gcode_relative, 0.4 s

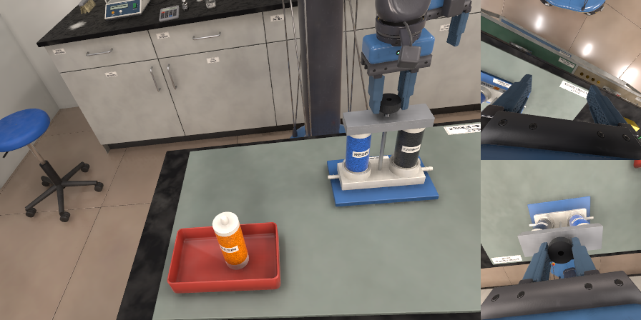R 687 -218 213, 0 0 -100, -22 -98 0, 38. L 518 -12 196, 0 0 -100, 0 100 0, 94. Camera 1149 -540 594, -74 7 -67, 24 96 -17

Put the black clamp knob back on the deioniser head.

T1 G91 G1 X-1.0 Y-0.6 Z-4.7 A0.0 B0.0 C0.0 S28.1
